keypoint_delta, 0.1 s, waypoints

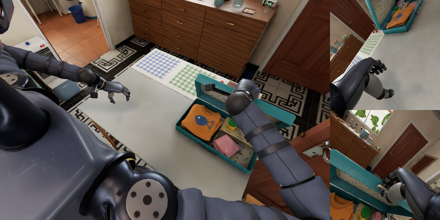R 301 469 404, 25 91 33, 55 -41 73, 4, tips 15 38 123, 21 57 125, 4 58 125, -13 59 121, -27 55 109. L -258 652 531, 0 100 0, -95 0 -33, 62, tips 15 -9 125, 21 -85 125, 4 -86 126, -12 -85 122, -27 -88 109. Base. Camera 765, -1 82 58, 100 1 0

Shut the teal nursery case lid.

R481514479506495509500498502t500508497i500494498m500500499r500499499l500501500 L500500500496499499504499502t500500500i500500500m500501500r500500500l499502500 B500500500
